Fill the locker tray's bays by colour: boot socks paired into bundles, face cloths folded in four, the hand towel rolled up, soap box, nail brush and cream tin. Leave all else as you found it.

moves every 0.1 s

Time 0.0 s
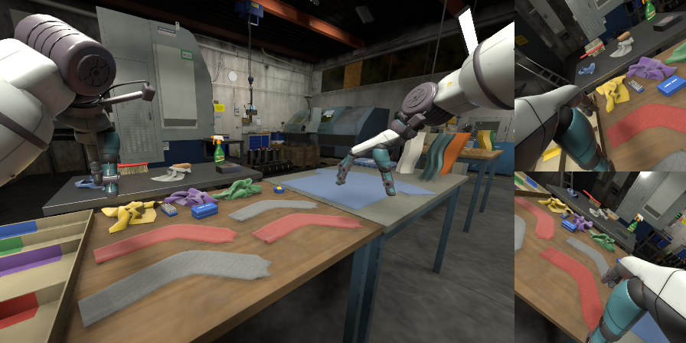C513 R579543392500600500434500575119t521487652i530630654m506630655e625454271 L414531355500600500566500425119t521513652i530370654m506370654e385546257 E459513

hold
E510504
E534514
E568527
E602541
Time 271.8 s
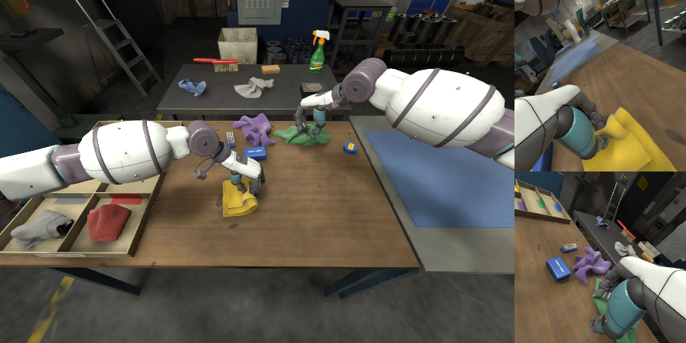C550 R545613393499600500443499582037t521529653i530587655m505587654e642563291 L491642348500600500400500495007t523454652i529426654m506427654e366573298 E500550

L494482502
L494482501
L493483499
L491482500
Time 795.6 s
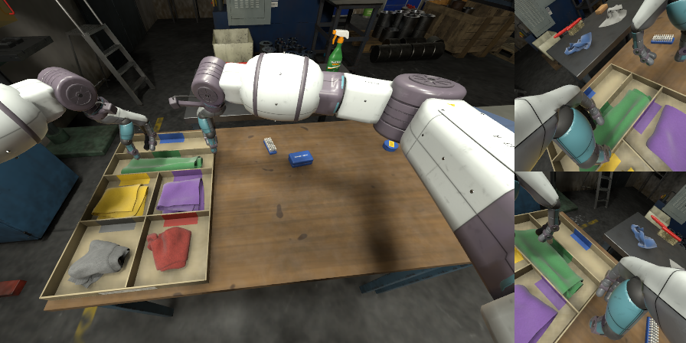C550 R462617379504597476466524591041t521528653i530589654m506589655e581556336 L402618373500597475474476407042t521473653i530411655m506411654e340555262 E494550

R555493504505496501500e554495484 L532495503505508498500t500501500i500499500m500499500
R556495505505496501500t500497500i500502500m500502500e554496481 L532496502506508499500t500504500i500497500m500497500
R557494506505496501500e553495479 L532496503506508499500t500502500i500499500m500499500
R555495507505496500500t501497500i500502500m500502500e550496477 L533495504506507499500t500504500i500497500m500497500
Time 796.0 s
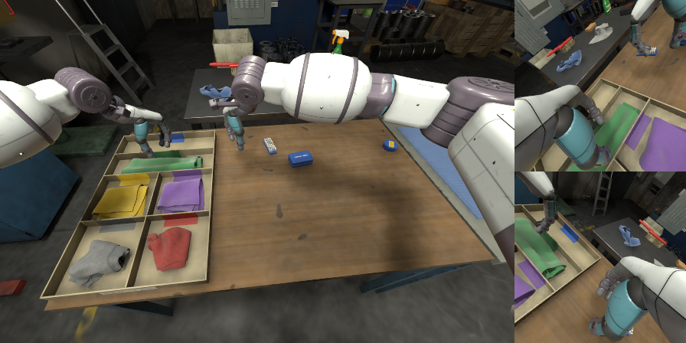C551 R484614381504599485460516590045t521525653i530591654m506591655e603554329 L415616374499599483463484409047t521476653i530408655m506408654e342556265 E494550

R554498507505496500500t501499500e548497475 L534497504506507499500t501501500i500499500m500499500
R553498508506496500500t500498500i500502500m500502500e546497473 L535497504506508499500t501503500i500497500m500497500
R555497507506496501500e546497470 L536501503505508498500t500501500i500499500m500499500
R556498506505496501500t500497500i500502500m500502500e546497467 L536501503505508498500t500504500i500496500m500496500
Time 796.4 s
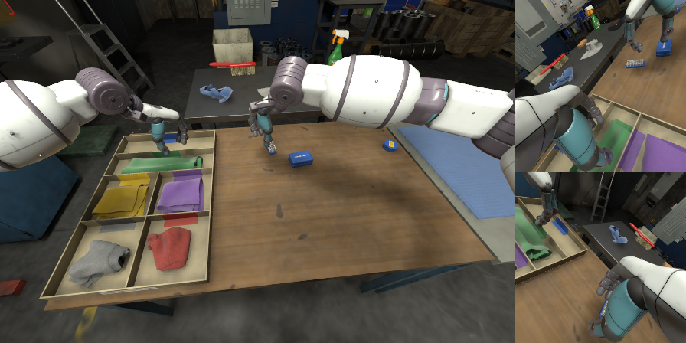C551 R506613384504600493455508589049t521523653i530593654m506593655e622553318 L429616376499600491453491412052t521478653i530406655m506406654e345558270 E494550

R558499506505496501500t500499500e545496465 L537500503506508499500t500501500i500499500m500499500
R557500505505496501500t500498500i500503500m500502500e542496463 L537500504506508499500t500504500i500496500m500496500
R557500505505496500500i500501500e539496463 L536501504505508499500t500501500i500499500m500499500
R556499508503495500500t500497500i500503500m500503500e533494465 L535499505504509499500t500504500i500496500m500496500
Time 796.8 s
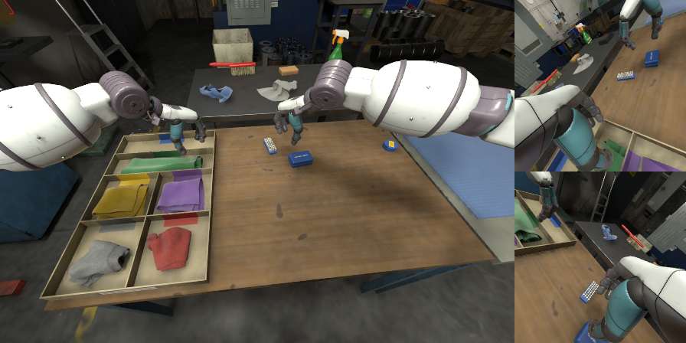C551 R529612386503600501450501587054t521521653i530595654m506595655e639551303 L444615378499600499443499418059t521481653i530403655m506402655e349561276 E494550

R554503509501494500500t500498500i500501500m500501500e528495469 L536500503502510500500t500501500i500499500m500499500
R553501512501493500500t500497500i500503500m500503500e524494472 L537497503501510500500t500504500i500496500m500496500
R554504510500493499500t500499500i500501500m500501500e521496474 L539501502501510501500t500501500i500499500m500499500
R555504510500493499500t500497500i500503500m500503500e519496474 L540502504501510501500t500504500i500496500m500496500
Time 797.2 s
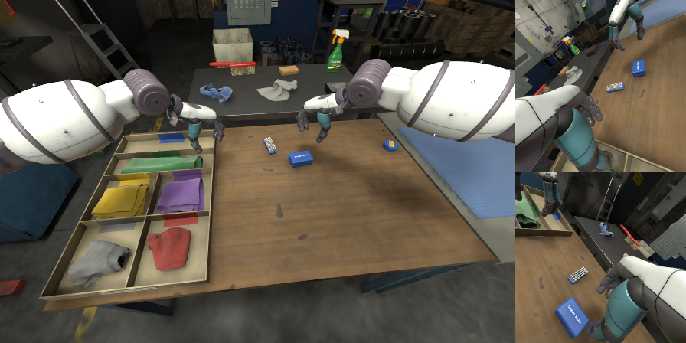C551 R551613390504600503442500581059t521518653i530598654m506598655e650549291 L459615379499600501432500426064t521484653i530400655m506399655e356562284 E494550

R555505508500493500500t500499500i500501500m500501500e517496475 L542503505501509500500t500501500i500499500m500499500
R555507508500493500500t500496500i500504500m500503500e515497477 L544506505501509500500t500505500i500496500m500496500
R555507508500493500500t500499500i500501500m500501500e513498479 L546507506501510500500t500502500i499499500m500499500
R555505509501494499500t500496500i500504500m500504500 L546505506501510501500t500504500i499496500m500496500
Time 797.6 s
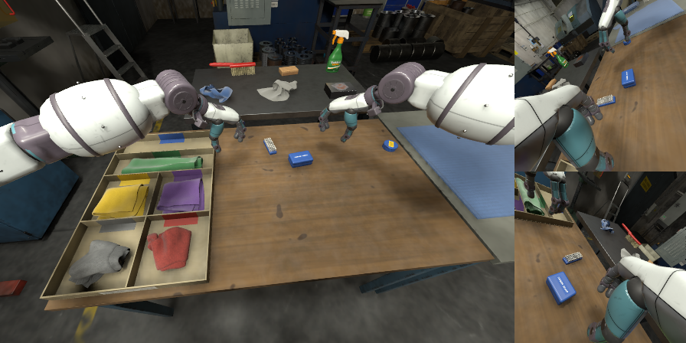C550 R574616394504600504434500575064t521516653i530601654m506600655e656548282 L476617381499600503423500436071t521488653i530396655m505396655e366565295 E494550

R555506509501494499500t500499500i500501500m500501500 L545506505501510501500t500501500i500499500m500499500
R554508508500493499500t500496500i500504500m500504500 L545507504501510500500t500504500i500496500m500496500
R552508509500493500500t501499500i500501500m500501500 L546507504502510500500t500502500i500499500m500499500
R552510510500493499500t501496500i500504500m500504500 L548507504502510500500t500505500i500496500m500496500e534504524
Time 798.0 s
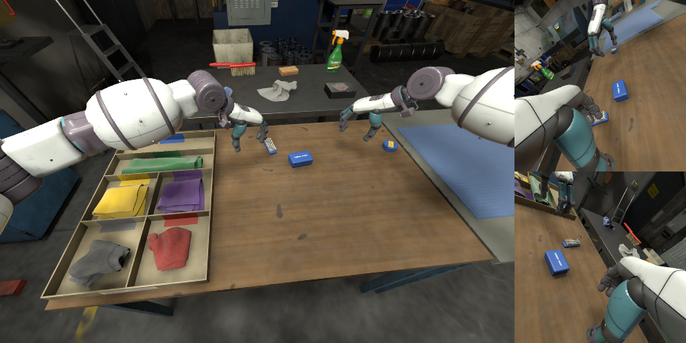C550 R595619397504600505427499568070t521513653i530604655m506604655e659550276 L495620383498600504415501448077t521491653i530393655m505393654e379568305 E494550

R553510511500493499500t500499500i500501500m500501500e501502499 L550508504501510501500t500502500i500498500m500499500e536503524
R552511512500493499500t500496500i500504500m500504500e499502503 L551507505501509501500t500504500i500495500m500495500e539504524
R551510513501493499500t500499500i500501500m500501500e497504506 L552507505501509500500t501502500i500498500m500498500e542505522
R552511512501493499500t500496500i500503500m500504500e495507508 L552509505502510500500t501505500i500496500m500495500e543505520
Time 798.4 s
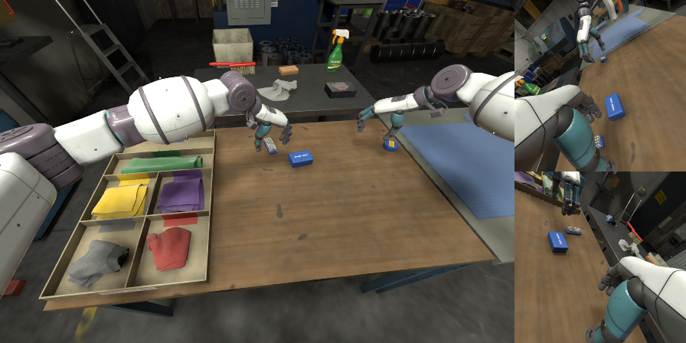C551 R616622401504600506420499561076t521510653i530607655m506607655e658550277 L515622385498600505409500460085t521494653i530389655m505389655e395569314 E494550

R555510512501494499500t500498500i500501500m500501500e493507510 L551510506502510500500t500502500i500499500m500498500
R557512511500494499500t500496500i500504500m500504500e491508514 L552512505501510500500t500505500i500496500m500495500
R555513511500494499500t500499500i500501500m500501500e488509518 L552511506501509500500t500502500i500498500m500498500
R545513508500494498500t500497500i499503500m500503500 L545511505501508501500t500505500i500495500m501495500
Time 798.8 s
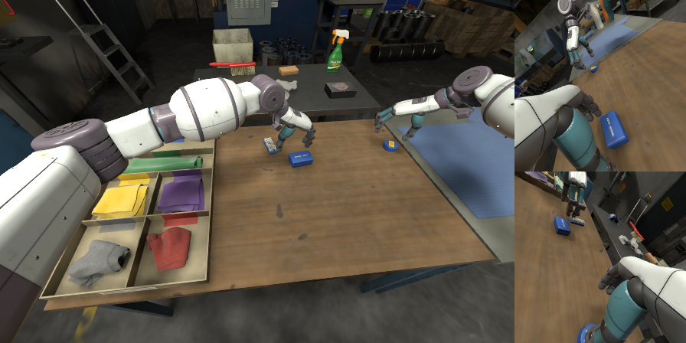C550 R639627406503600507415499553082t521507653i530609655m506610655e655554282 L536627387498600507404500473093t521499653i530386655m505385655e414571322 E494550

R532508507500496499500 L533506505502506500500t500507500i500493500m501493500
R516503503500498499500 L517504502t500509500i500490500m500491500
Lt500510499m500490500
Lt500506499i500496500
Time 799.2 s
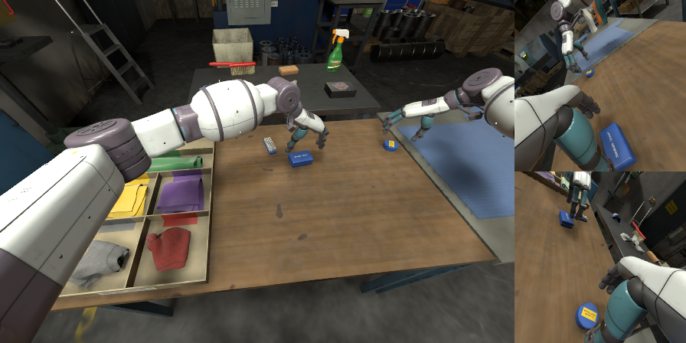C551 R647629407503600508413499550085t521505653i529611655m505611655e652556286 L545629388498600508402500478114t521509653i530375655m506375655e423572323 E494550

Li500497499
hold
R501501501
hold
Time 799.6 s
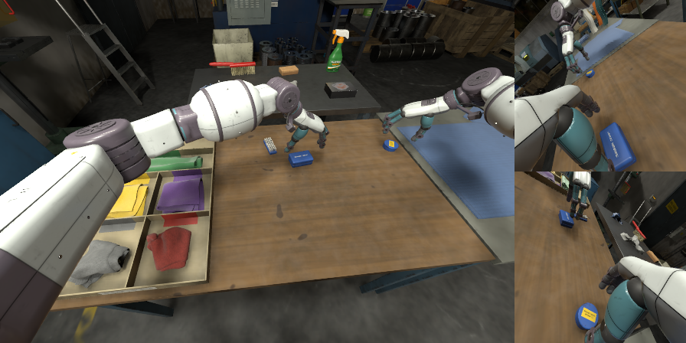C551 R648629407504600507413500550085t521505653i529611655m505611655e652556286 L545629388498600509402500478119t521512652i530372654m506372655e423573323 E494550

hold
L499504500
L499509500t500499500i500501500m500501500
L498516500
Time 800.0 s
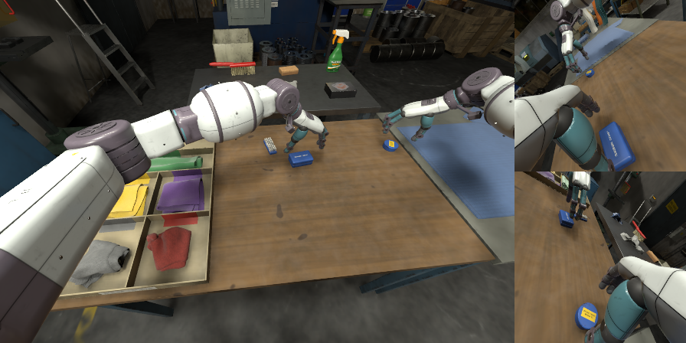C550 R648629407504600507413500550085t521505653i529611655m505611655e652556286 L545631388498600509402500478119t521512653i530373654m506372655e423574323 E494550

L498519500
L498521499
L498520500i500500501m500501500
L499520500e502506498
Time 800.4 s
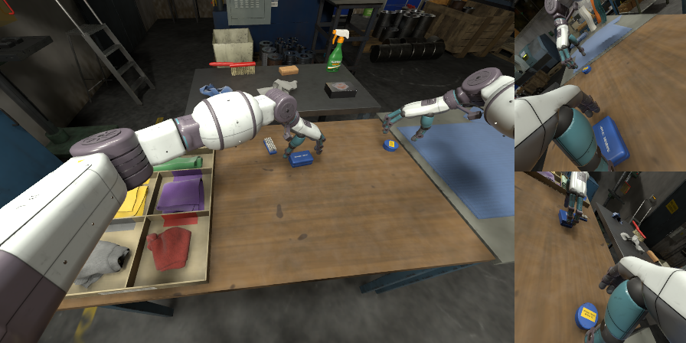C551 R648629407504600507413500550085t521505653i529611655m505611655e652556286 L544638388498600509402500478118t521511652i530373654m506373655e423578322 E494550

L499521500
L500517499
L499513499
hold
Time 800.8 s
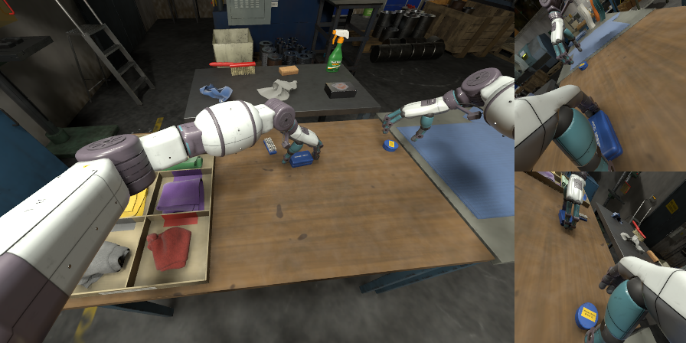C551 R648630407504600507413500550085t521505653i529611655m505611655e652556286 L544645388498600508402500478117t521511652i530373654m506373655e424581321 E494550

L499502500
hold
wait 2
Lt500494501i500503500m500503500
Lt500492501i500505500m500505500
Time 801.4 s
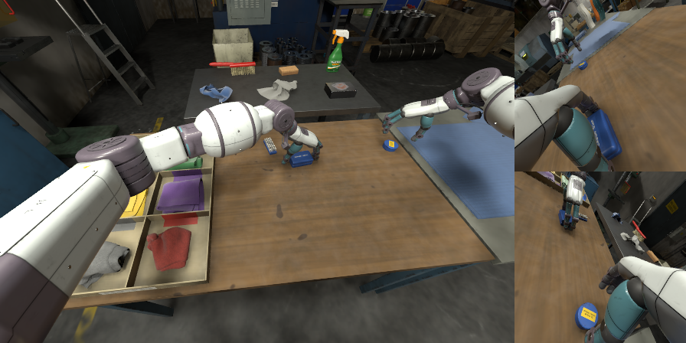C551 R648629408504600507413500550085t521505653i529611655m505611655e652556286 L544646388498600509402500478117t521511653i530374655m506373655e424581321 E494550

Li500505500m500505500
Lt500496500i500504500m500505500
Lt500496500i500505500m500505500
Lt500496500i500504500m500505500
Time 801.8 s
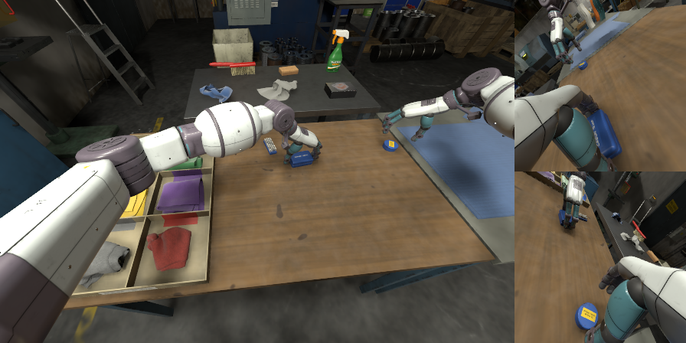C551 R648629408504600507413500550085t521505653i529611655m505611655e652556286 L544646388498600509402500478100t522501653i530382655m506381655e424581321 E494550

Lt500496500i500504500m500505500
Lt500496500i500504500m500505500
Lt500496500i500504500m500505500
Lt500496500i500504500m500505500
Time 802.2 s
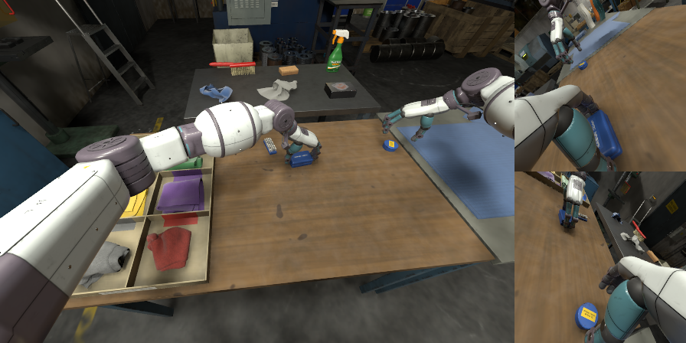C551 R648629408504600507413500550085t521505653i529611655m505611655e652556286 L544646388498600509402500478090t522497653i530387655m506387655e424581321 E494550

Lt500498500i500501500m500501500
Lt500491501i500505501m500502500
Lt500484501i500509501m500504500
Lt500482500i500511500m500505499
Li500511500m500506500
hold
Lm500506500
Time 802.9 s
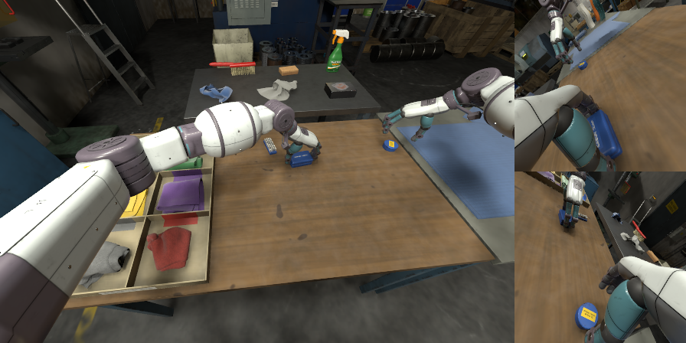C551 R648629408504600507413500550085t521505653i529611655m505611655e652556286 L544646388498600509402500478087t521495654i530388655m506387655e424581321 E494550

Lt501483500
hold
L500499500
L501494500
L501487500
L501478500
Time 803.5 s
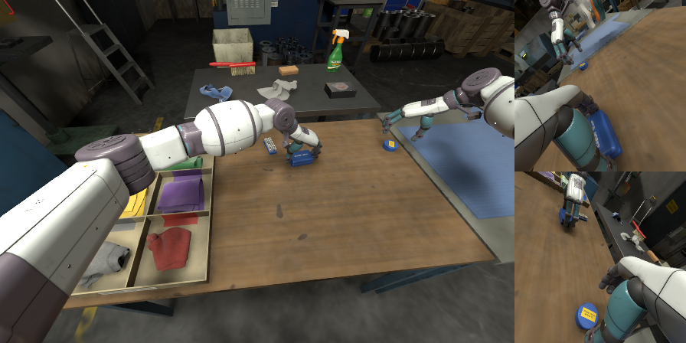C551 R648630407504600507413500550085t521505653i529611655m505611655e652556286 L544644388498600509402500478087t522495654i530388655m506388655e424580321 E494550

L500472501
L499471501
L497475501e496485504
L495481501
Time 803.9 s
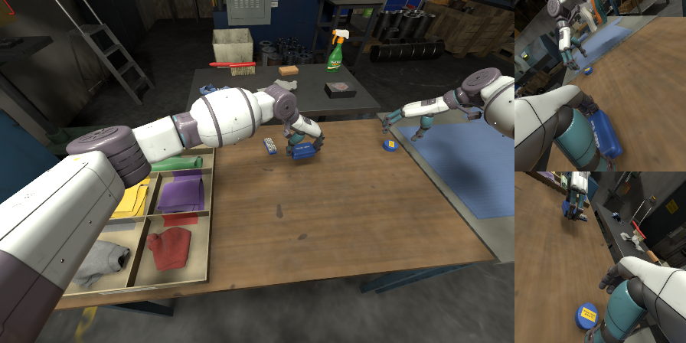C550 R648630408504600507413500550085t521505653i529611655m505611655e652556287 L544634388498600509402500478087t522495654i530388655m506388655e422575322 E494550

L491484503500501500500
L483489503
L475489505499501500500
L466489506499501500500
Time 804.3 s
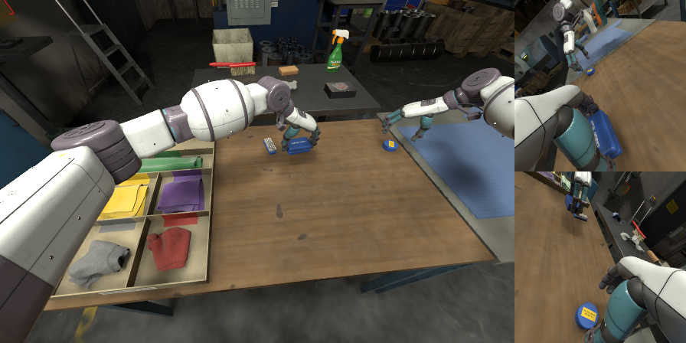C551 R648630408504600507413500550085t521505653i529611655m505611655e651556286 L537628390498600509402500479087t522495654i530388655m506388655e417573322 E494550

L459490506e471494493
L452492507500501500500e467494491
L447493509500502500500e465495489
L442494508e463497486
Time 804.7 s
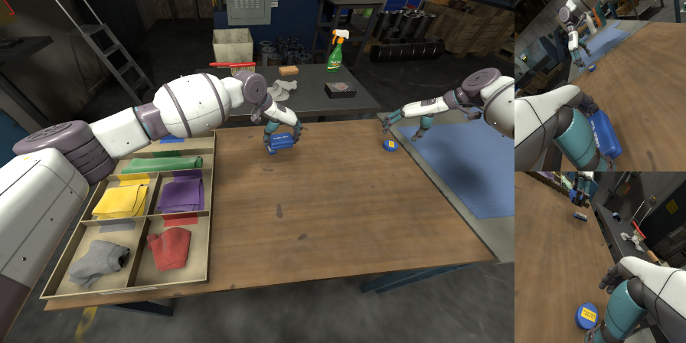C551 R648630408504600507413500550085t521505653i529611655m505611655e652556286 L519625393499600509402500481087t522495654i530388655m506388655e404571318 E494550

L439494506e462497483
L437494506499501501500e463496482
L438495507e467496482
L441498507499502501500e470498483
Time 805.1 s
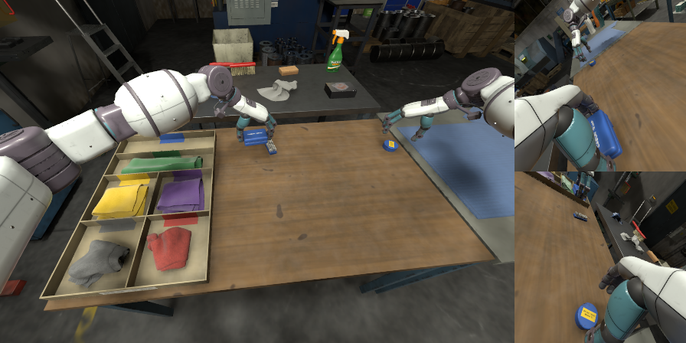C550 R648630408504600507413500550085t521505653i529611655m505611655e652556287 L494623395498600508402500482087t522495654i530388655m506388655e389570311 E494550

L444498508e473498484
L447500507e477499485
L451500508500501500500e480498486
L454500508e484497488
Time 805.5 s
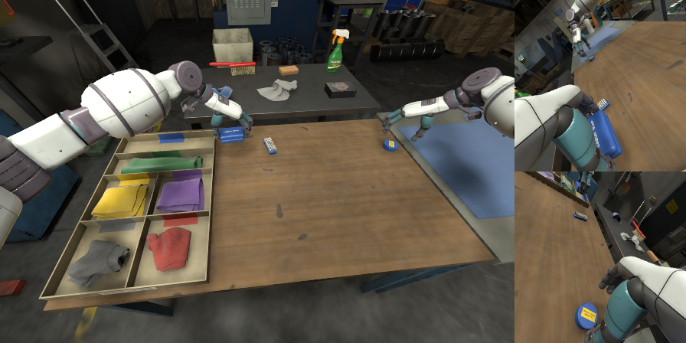C551 R648629408504600508413500550085t521505653i529611655m505611655e652556286 L473622398499600509401500484087t522495654i530388655m506387655e379569304 E494550

L455501508e486498490
L457499507499501501500e487497490
L456499505e487497490
L457499504500501500500e487497490
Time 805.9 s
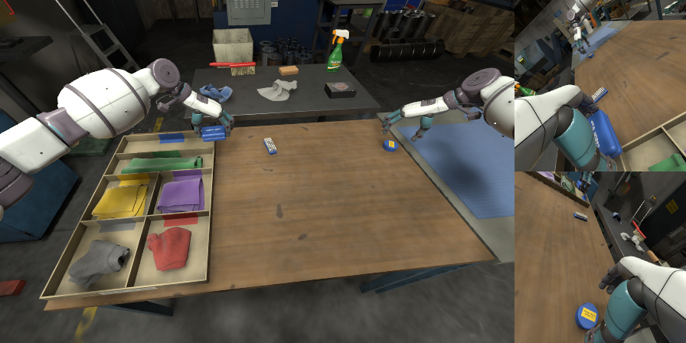C551 R648630407504600507413500550085t521505653i529611655m505611655e652556286 L455622401499600508401500486087t522495654i530388655m506387655e373568300 E494550

L457499504500501500500e487497490
L458502504e490499492
L458501505e491498493
L457501506500501501500e492497493
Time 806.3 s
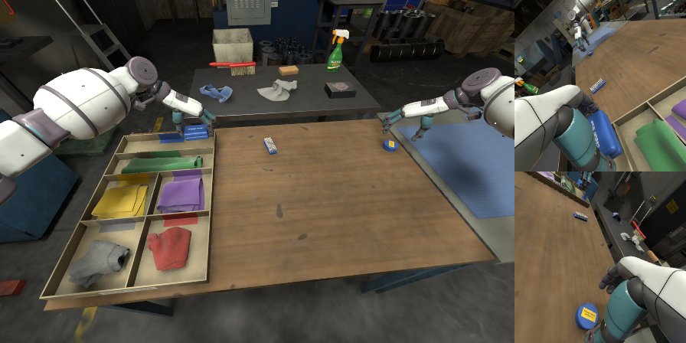C551 R648629408504600507413500550085t521505653i529611655m505611655e652556286 L437622403499600508401500487087t522495654i530388655m506388655e369567296 E494550

L456503505e493498494
L455505504500501500500e494499494
L454504504e494498495
L455504503500501500500e495498496
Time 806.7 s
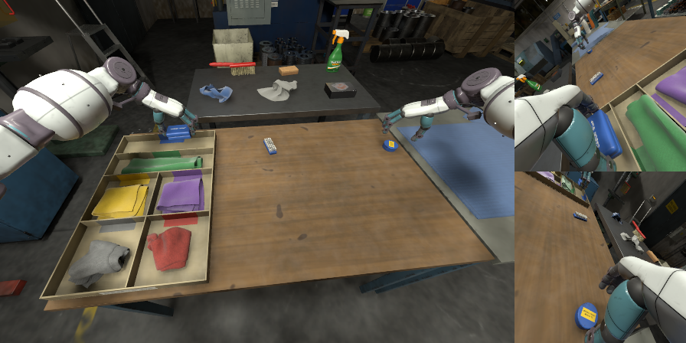C551 R648629408504600508413500550085t521505653i529611655m505611655e652556286 L419624405500600508401501488087t522495654i530388655m506387655e366567294 E494550

L456504503500501501500e496498498
L458502503e498497499
L459502502500501501500e499497500
L459503502e500497501
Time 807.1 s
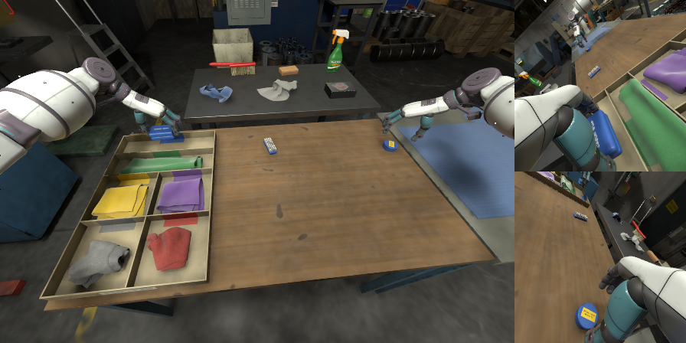C551 R648629408504600508413500550085t521505653i529611655m505611655e652556286 L402625406500600509401500490087t522495654i530388655m506388655e365566293 E494550

L459506502e502497503
L458504503e504496505
R500500500 L459503502500501501500e505495506
L467504501e505497507
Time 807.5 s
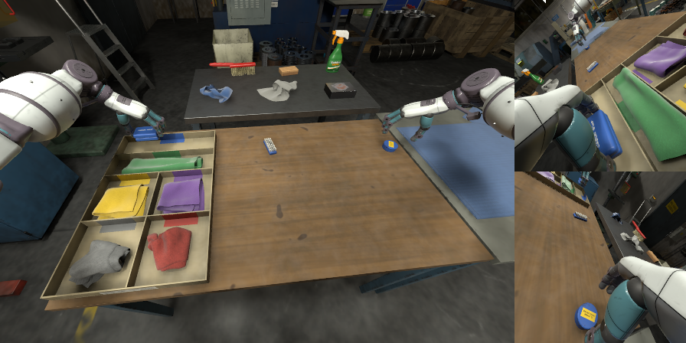C551 R648630408504600508413500550085t521505653i529611655m505611655e652556287 L385628407500600509400500490087t522495654i530388655m506388655e366566295 E494550

L477503502e505497507
L488501502
hold
hold
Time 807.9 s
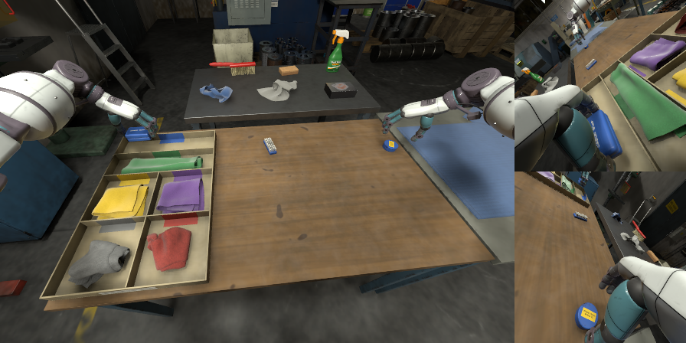C551 R648630408504600507413500550085t521505653i529611655m505611655e652556286 L378628408499600508400500491087t522495654i530388655m506388655e368564296 E494550

hold
hold
L500504500
L500508500
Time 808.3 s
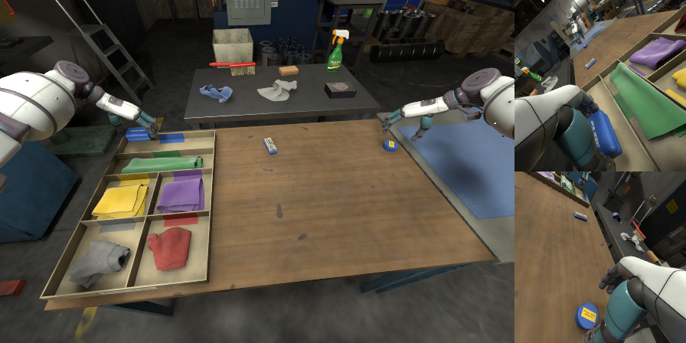C550 R648630408504600507413500550085t521505653i529611655m505611655e652556287 L378629408499600508400499491087t522495654i530388655m506388655e368565297 E494550

L501514500
L501517500
L501520500
L500520501
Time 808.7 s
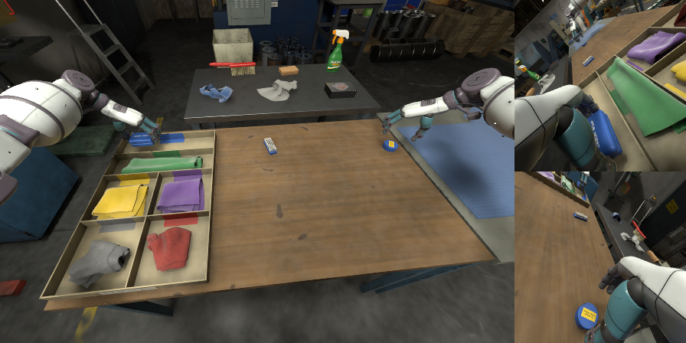C551 R648630408504600507413500550085t521505653i529611655m505611655e652556286 L379637408499600508400500491087t522495654i530388655m506388655e369568297 E494550

L500519500
L500518499
L500513499
L500510499
